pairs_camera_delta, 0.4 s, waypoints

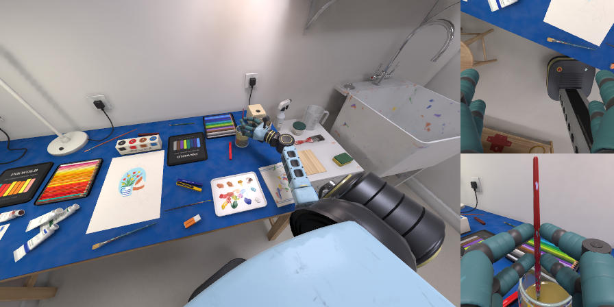R 63 -146 745, -76 -49 43, 65 -57 50, 3, tips 19 -10 131, 19 10 131, -19 10 131, -19 -10 131. L -503 78 208, 0 66 75, 83 -42 37, 112, tips 19 66 131, 19 -66 131, -19 -66 131, -19 66 131. Base. Head -34 49. Camera 613, 0 -66 -75

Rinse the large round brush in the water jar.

R: position x=+16 y=-8 z=+7 rotation rx=+0.1 ry=-0.2 rz=+0.0 grip=-3 thumb thumb_x=+0 thumb_y=+2 thumb_z=-2 index index_x=+0 index_y=-5 index_z=-2 middle middle_x=+0 middle_y=-5 middle_z=-2 ring ring_x=+0 ring_y=+4 ring_z=-2 | L: position x=+0 y=+0 z=+0 rotation rx=+0.0 ry=+0.0 rz=+0.0
